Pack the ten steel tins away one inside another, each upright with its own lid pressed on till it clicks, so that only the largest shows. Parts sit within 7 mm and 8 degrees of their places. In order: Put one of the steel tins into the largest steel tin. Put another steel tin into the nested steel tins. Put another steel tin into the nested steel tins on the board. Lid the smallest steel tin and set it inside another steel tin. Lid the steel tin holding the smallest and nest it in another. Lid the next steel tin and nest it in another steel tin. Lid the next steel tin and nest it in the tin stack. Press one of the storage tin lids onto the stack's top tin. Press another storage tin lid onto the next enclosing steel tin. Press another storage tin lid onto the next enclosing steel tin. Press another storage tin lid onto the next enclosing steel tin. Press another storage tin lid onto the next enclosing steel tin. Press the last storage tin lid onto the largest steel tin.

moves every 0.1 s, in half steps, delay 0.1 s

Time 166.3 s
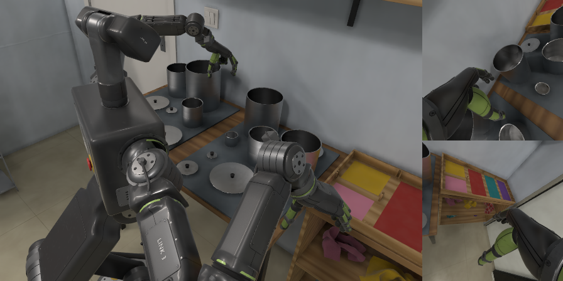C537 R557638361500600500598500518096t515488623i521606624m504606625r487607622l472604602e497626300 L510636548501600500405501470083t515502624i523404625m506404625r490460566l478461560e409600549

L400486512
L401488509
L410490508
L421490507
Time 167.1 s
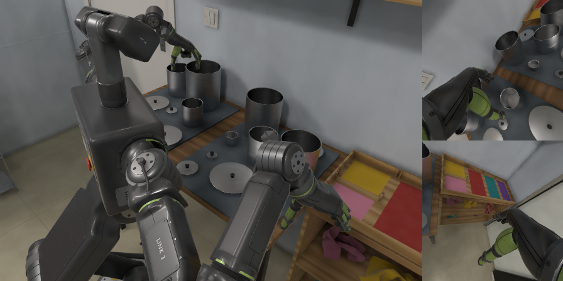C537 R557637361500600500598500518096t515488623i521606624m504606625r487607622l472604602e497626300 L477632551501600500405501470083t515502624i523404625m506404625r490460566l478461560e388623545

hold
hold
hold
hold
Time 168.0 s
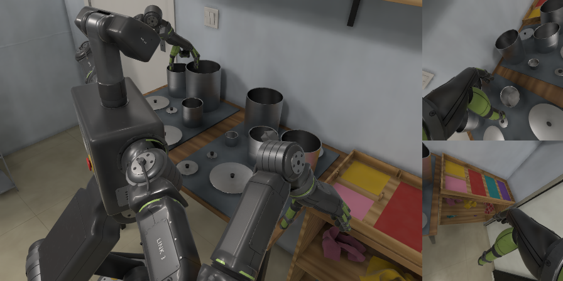C537 R557637361500600500598500518096t515488623i521606624m504606625r487607622l472604602e497626300 L477633551500600500405500470083t515502624i523404625m506404625r490460566l478461560e388622545

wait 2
L501500502
L500502503499498498500
L501502504
L501502504497498500500
L502504503496498498500
L503506505496498498500
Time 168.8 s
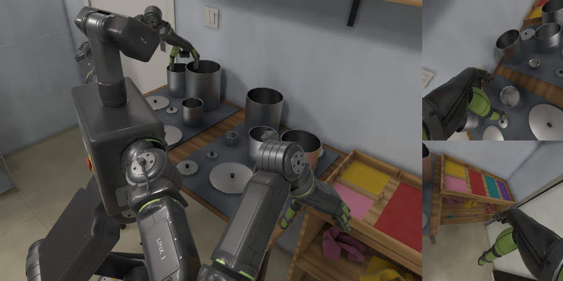C537 R557637361500600500598500518096t515488623i521606624m504606625r487607622l472604602e497626300 L477633552501600499405500469083t515502624i523404625m506404625r490460566l478461560e388623545

Re498500501 L503506505496498498500e503510500
L503506505496496498500e506512501
L506506505496496498500e506512501
L506510505494498499500e507516503
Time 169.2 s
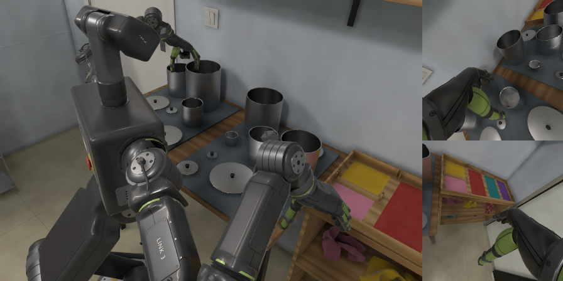C537 R557637361500600500598500518096t515488623i521606624m504606625r487607622l472604602e497626300 L478634553503600496406501467083t515502624i523404625m506404625r490460566l478461560e388625545

L509506506493498497500e504514502
L512510504493498497500e504514502
L514506502495498496500e512510504
L516510501495500496500e512516504
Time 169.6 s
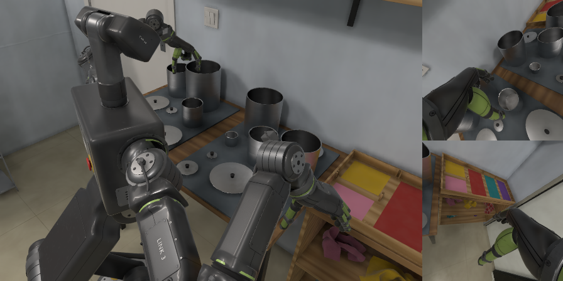C537 R557637361500600500598500518096t515488623i521606624m504606625r487607622l472604602e497626300 L479636554505599491406501465083t515502624i523404625m506404625r490460566l478461560e390627545

L519508499493500497500e516516506
L522508497494500499500e520514508
L524506495496500498500e522512507
L525506494496502498500e522512507
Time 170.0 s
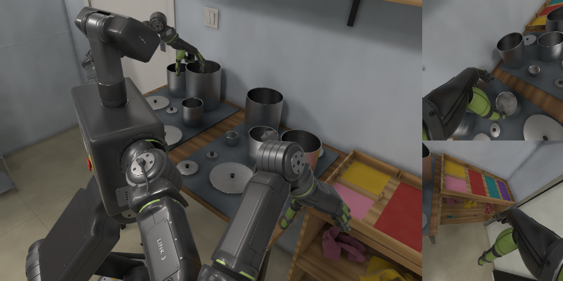C537 R557637361500600500598500518096t515488623i521606624m504606625r487607622l472604602e497627300 L483639553506599487406501465083t515502624i523404625m506404625r490460566l478461560e393630546

L529506492496504498500e525508507
L530504491496504498500e526504509
L533500491e526500509
L532500490499504498500e530502508
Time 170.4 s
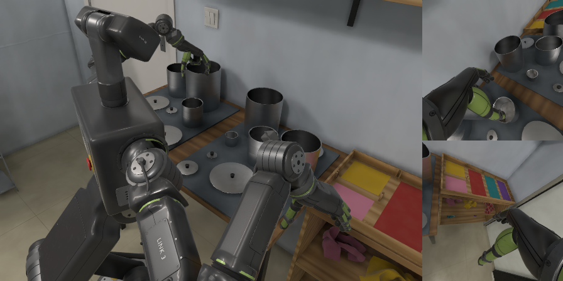C537 R557637361500600500598500518096t515488623i521606624m504606625r487607622l472604602e497626300 L489640552507598484406501467083t515502624i523404625m506404625r490460566l478461560e398631548

L531496488500504500500e530496508
L531498488501504502500e526488509
L531496488503504500500e523486508
L529492489503504500500e525488507
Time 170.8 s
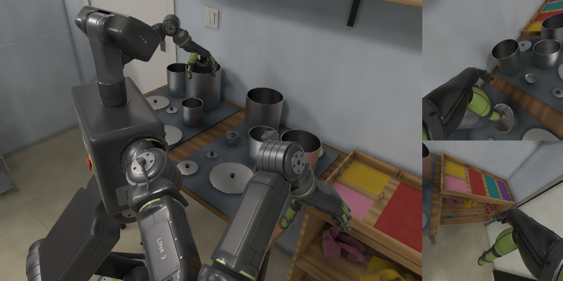C537 R557638361500600500598500518096t515488623i521606624m504606625r487607622l472604602e497626300 L496640549506598484405501470083t515502624i523404625m506404625r490460566l478461560e404631550

L527490490504504499500e526484506
L526490491506504501500e526480506
L523492491507502503500e523480505
L521490492507502503500e521478505
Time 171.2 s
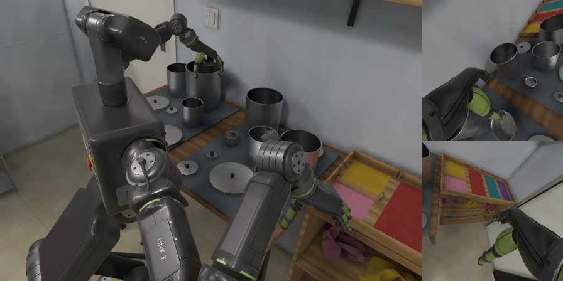C537 R557638361500600500598500518096t515488623i521606624m504606625r487607622l472604602e497626300 L502638547505599486404501473083t515502624i523404625m506404625r490460566l478461560e410627551

L518488494507502503500e518474504
L515488497507502503500e515474504
L513488498506500501500e512478504
L512490499506500501500e511480502
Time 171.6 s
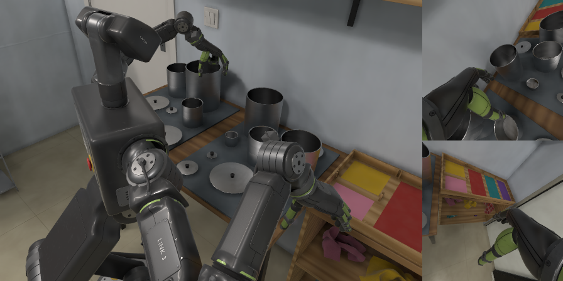C537 R557638361500600500598500518096t515488623i521606624m504606625r487607622l472604602e497627300 L506636546502600491403500474083t515502624i523404625m506404625r490460566l478461560e414622552

Re496494498 L510490500508500501500e510480500
L507490500e504480499
L506490501506500501500e507486500
L506490501506500501500e507486500
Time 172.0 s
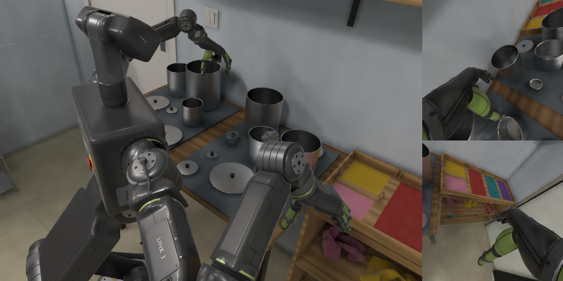C537 R557638361499600500598501518096t515488623i521606624m504606625r487607622l472604602e496626300 L509635546501600496403500474083t515502624i523404625m506404625r490460566l478461560e416618552

L503494500e504488499
L501494502503498500500e504490499
L501494502e504492499
hold
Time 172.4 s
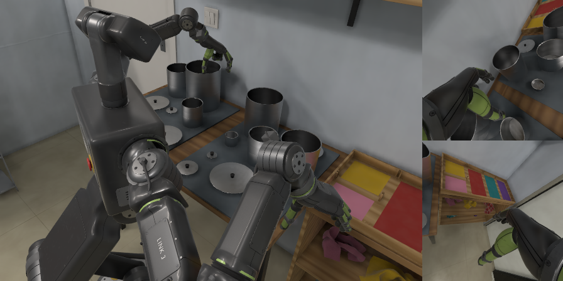C537 R557638361500600500598500518096t515488623i521606624m504606625r487607622l472604602e496626300 L509633547500600499404500473083t515502624i523404625m506404625r490460566l478461560e417616552

hold
hold
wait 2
L497500500
hold
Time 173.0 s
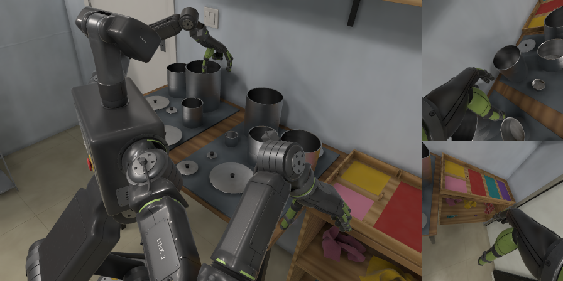C537 R557638361500600500598500518096t515488623i521606624m504606625r487607622l472604602e497626300 L510633547500600499404500473083t515502624i523404625m506404625r490460566l478461560e417615552

hold
hold
L520498501
L542498500
L564500496501500502500
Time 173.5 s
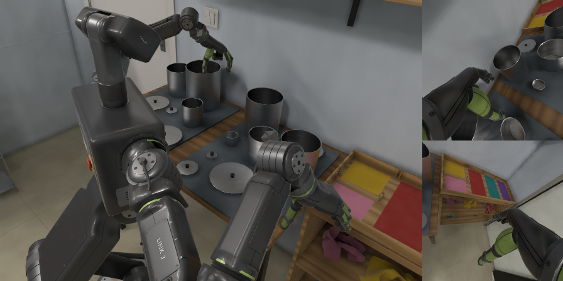C537 R557637361500600500598500518096t515488623i521606624m504606625r487607622l472604602e497626300 L511633547500600499404500473083t515502624i523404625m506404625r490460566l478461560e419615552

L576500493
L585502491
L589504491
L591512487e580494482
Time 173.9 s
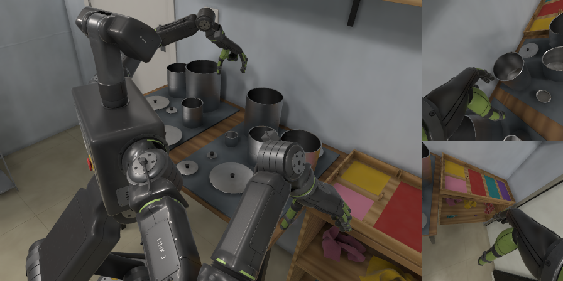C537 R557638361500600500598500518096t515488623i521606624m504606625r487607622l472604602e497626300 L526633546499600500404499473083t515502624i523404625m506404625r490460566l478461560e434614552

L589522481502502499500e580494478
L580524482
L567524487
L552524490
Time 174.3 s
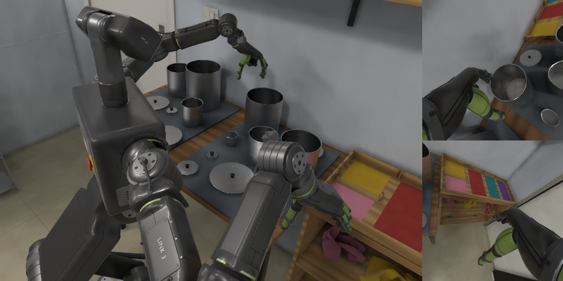C537 R557638361500600500598500518096t515488623i521606624m504606625r487607622l472604602e496626300 L546637542499600500403499474083t515502624i523404625m506404625r490460566l478461560e451613547

L540528491
L531534492
L526540491
L514540495
